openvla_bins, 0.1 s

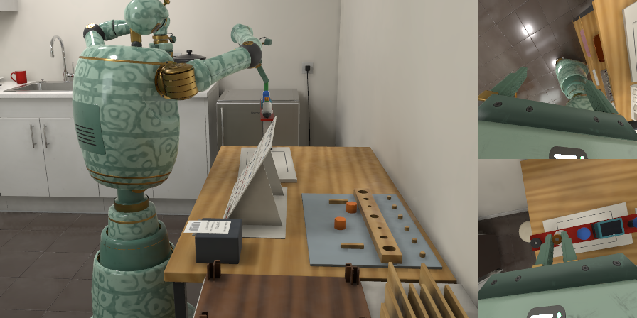R 112 -333 2066, 48 85 23, -3 28 -96, 16. L -336 -389 2175, 2 96 28, 71 18 -68, 110. Base. Camera 609, -2 -96 -28

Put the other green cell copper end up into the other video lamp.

128 130 128 128 128 128 1 128 128 128 128 128 128 255 128 128 128
